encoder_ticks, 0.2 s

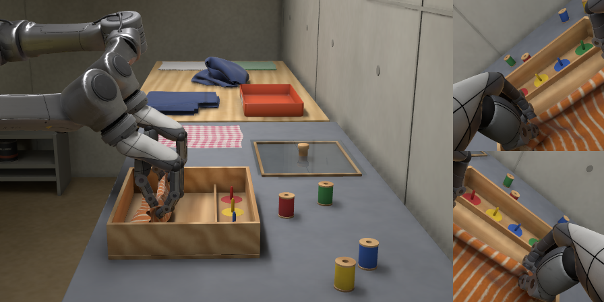R joints 46 90 -52 127 57 -59 60, 593 -395 70, 0 0 -100, 100 1 0, 0, tips 17 43 133, 24 59 134, 8 53 136, -11 51 132. L joints 99 9 -86 93 59 -85 108, 592 -224 72, 0 0 -100, -100 -1 0, 0, tips 17 -43 133, 24 -60 133, 7 -54 137, -11 -52 132. Torso joints 597. Base. Camera 693 -1438 480, 2 96 -28, 100 -2 0
2569,3067,1460,3491,2691,1381,2736,0,17,43,133,24,59,134,8,53,136,-11,51,132,3175,2153,1065,3102,2721,1080,3279,0,17,-43,133,24,-60,133,7,-54,137,-11,-52,132,597,0,0,2048

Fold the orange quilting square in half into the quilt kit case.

2563,3016,1445,3440,2653,1386,2727,0,18,57,128,23,51,131,6,45,132,-11,52,132,3152,2141,1041,3051,2696,1119,3259,0,18,-57,128,23,-56,132,6,-45,133,-11,-52,132,597,0,0,2048
